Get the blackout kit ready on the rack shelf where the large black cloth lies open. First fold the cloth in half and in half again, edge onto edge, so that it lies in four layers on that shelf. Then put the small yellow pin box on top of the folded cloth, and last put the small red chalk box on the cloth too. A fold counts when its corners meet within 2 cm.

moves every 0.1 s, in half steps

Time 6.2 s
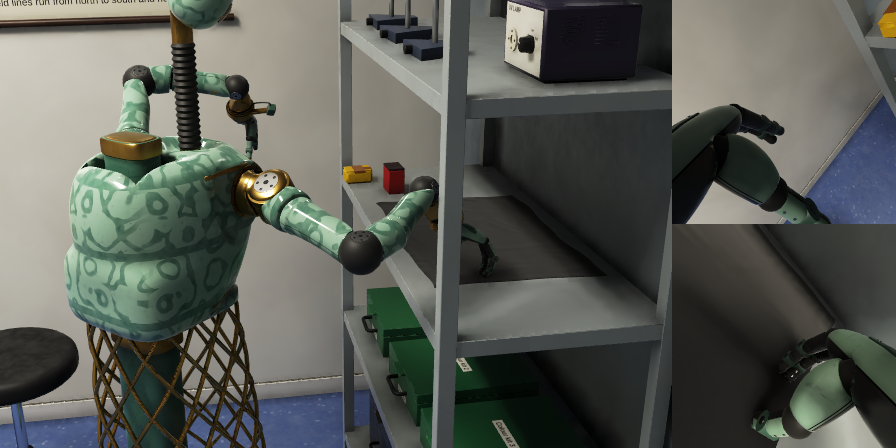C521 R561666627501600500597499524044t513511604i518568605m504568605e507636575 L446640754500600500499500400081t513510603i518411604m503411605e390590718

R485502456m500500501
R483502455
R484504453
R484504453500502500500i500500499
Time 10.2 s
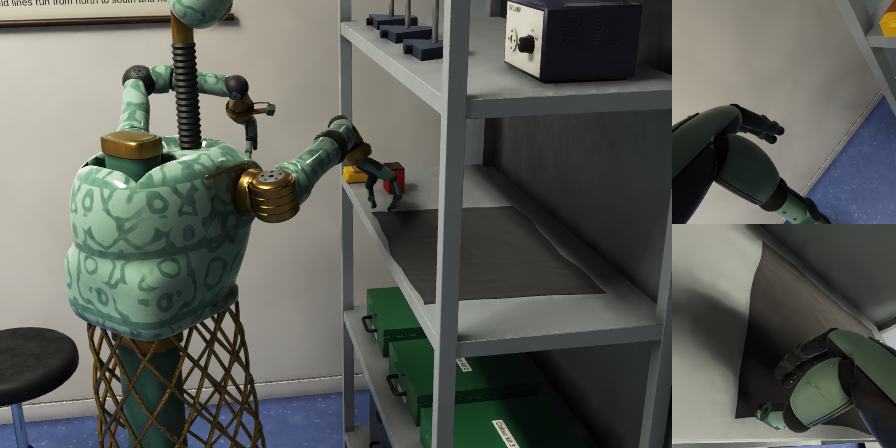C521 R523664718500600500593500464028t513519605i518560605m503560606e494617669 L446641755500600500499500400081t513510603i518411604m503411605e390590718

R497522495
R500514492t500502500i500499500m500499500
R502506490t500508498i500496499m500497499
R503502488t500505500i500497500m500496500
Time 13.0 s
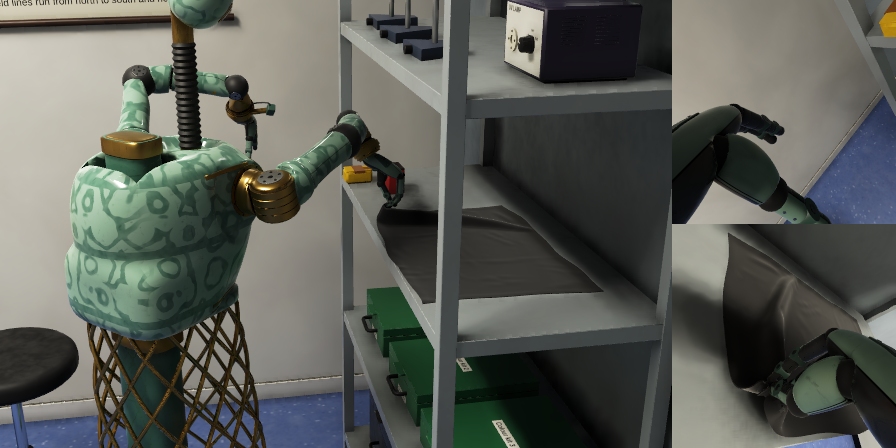C521 R527659711499600499590500455000t513542601i519548605m502540601e501611664 L446640754500600500499500400081t513510603i518411604m503411605e390590718

R509464430498528500500i497472484
R513458411498534502500t505528480e530450455
R514462407498536502500e520446455
R512468406496538501500e513454458
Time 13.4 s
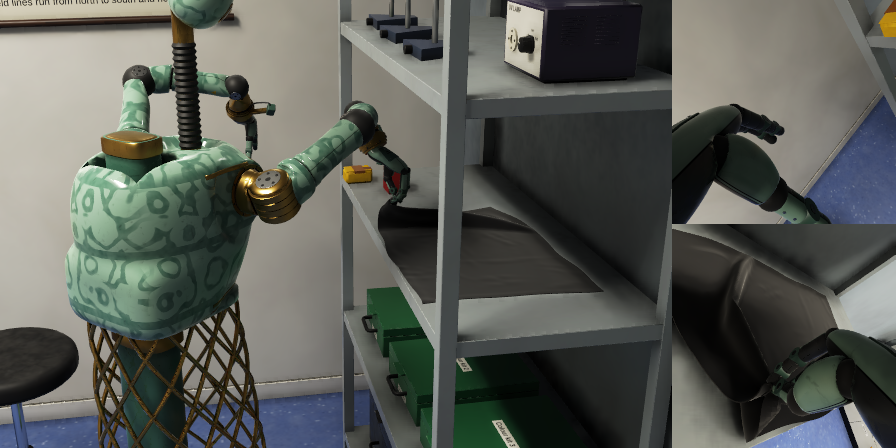C521 R530651695499600498577500436000t513543600i519548605m502541602e508601654 L446640754500600500499500400081t513510603i518411604m503411605e390590718

R511474410493538503500i497472484m502493496e507458459
R513480413495538503500e503460460
R513484413495538503500m502492496e499464459
R511488410495538503500e496468462
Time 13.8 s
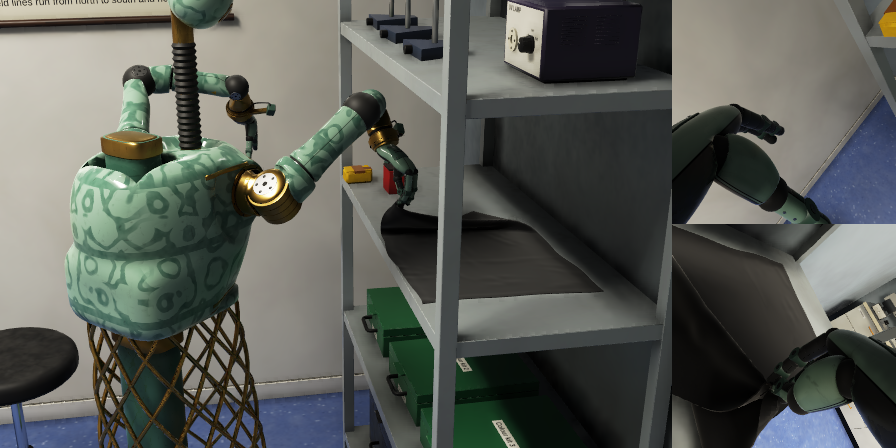C521 R533646676497600496556498417000t513544600i519548606m503541602e509591643 L446641754500600500499500400081t513510603i518411604m503411605e390590718

R511492410495536503500e494470464
R513496411495536503500e502480464
R513500411495538503500
R513506413493538503500m500490494
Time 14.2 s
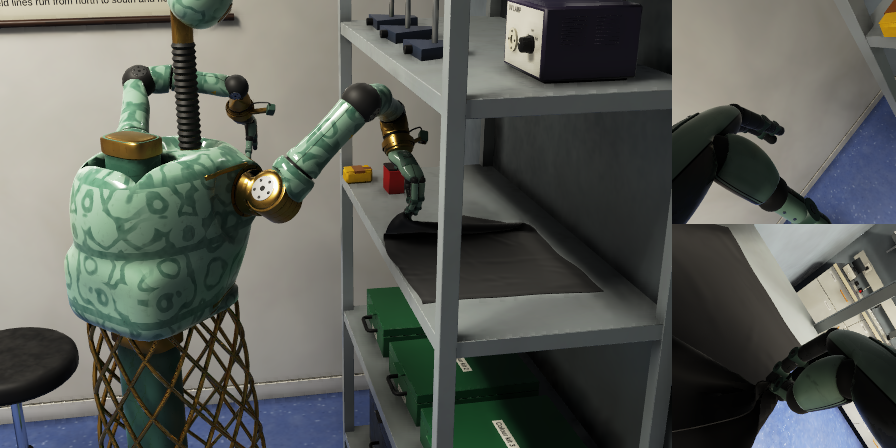C521 R536645657493600495532497405000t515544600i520548606m505542603e510586632 L446640754500600500499500400081t513510603i518411604m503411605e390590718

R513508413493538503500
R513512413496538501500e513504458
R513516413496536501500t505527480i496470483e508502465
R511520414494536501500m502492496e510508465
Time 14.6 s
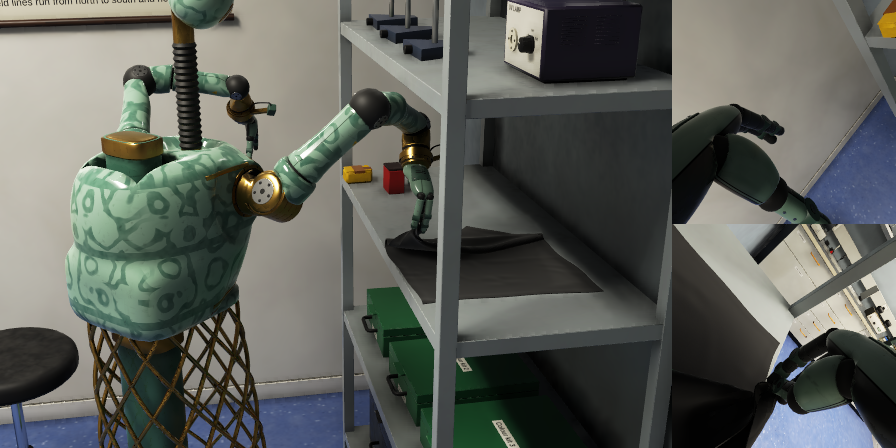C521 R539647638490599494504495400000t513544600i519549606m502540602e512586621 L446640754500600500499500400081t513510603i518411604m503411605e390590718

R511526414494536501500e514516464
R512532417496536501500t505528480e512514474
R511536421496534501500m501491495e513516480
R510538428494530501500t505528479m501491494e516522481
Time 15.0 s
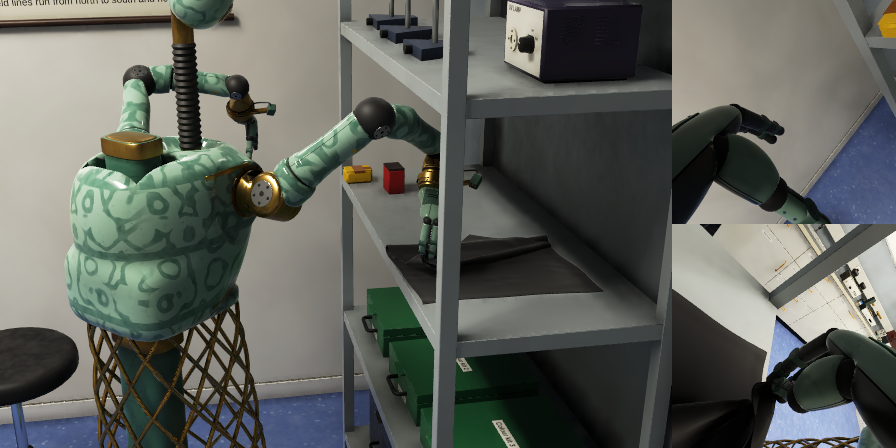C521 R542654620487599495478492403000t514544601i520548606m503541603e515589613 L446640754500600500499500400081t513510603i518411604m503411605e390590718

R508538436494526501500m501490494e518526482
R503526458496518499500i495469482e512518490
hold
Rt505528479
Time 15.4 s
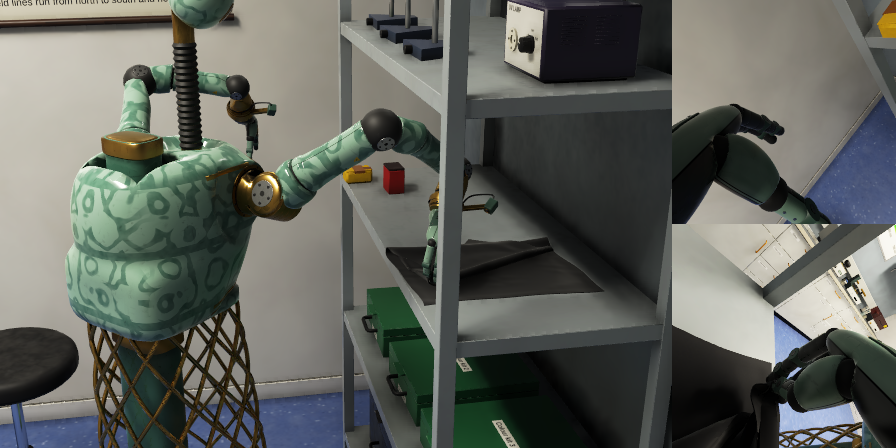C521 R543660611486599494465489407000t514545601i520548606m503540603e517592609 L446640754500600500499500400081t513510603i518411604m503411605e390590718

hold
hold
hold
R498502502
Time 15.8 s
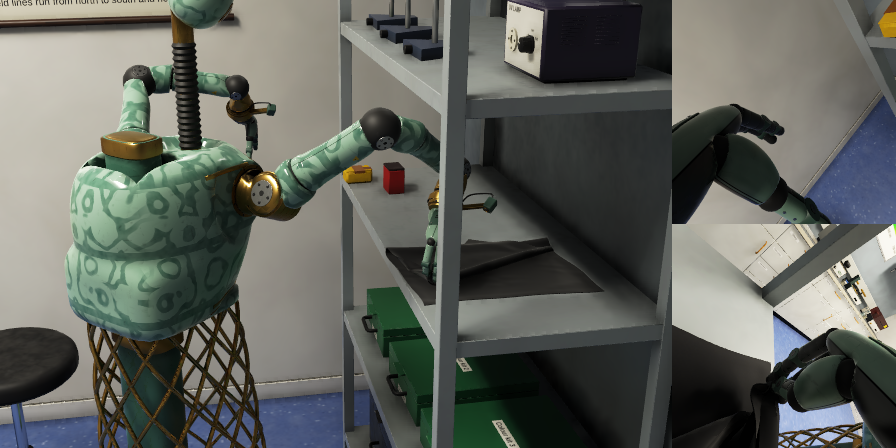C521 R543660612486599494465489407000t514545601i520549606m503540603e517592609 L446640754500600500499500400081t513510603i518411604m503411605e390590718

R497506503500498500500t505528480
R497504503t503518489i496478489m501496497
Rt500496500i497494496m500507500
Rt499479504i498506499m500513502
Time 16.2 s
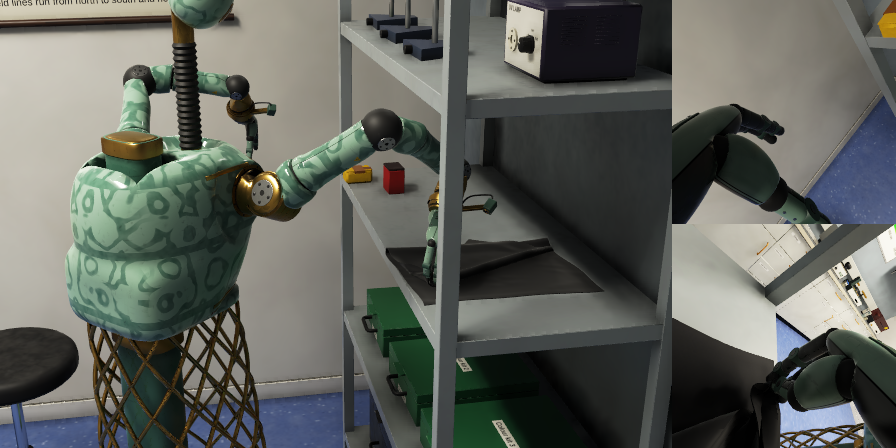C521 R543660612486599493466489407000t514545601i520550606m503541603e517592610 L446640754500600500499500400081t513510603i518411604m503411605e390590718

Rt498476504i498508499m500513502
Rt498472505i498507499m500517503
Rt499487501i499504500m500509501
Rt500497500i500501500m500503500
